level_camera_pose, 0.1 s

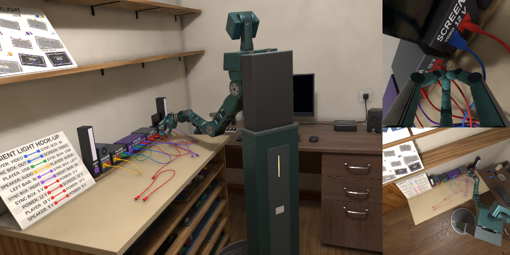R -246 544 2034, -63 73 26, 70 68 -22, 2, tips 0 -11 152, 8 4 148, -7 4 148. Base. Camera 1426, -2 25 97, 100 9 0
R439636759437573526570568478002t500500500i500500500m500500500 B500500500

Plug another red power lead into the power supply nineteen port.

R437636759437573526570568478000i487493491m513493491
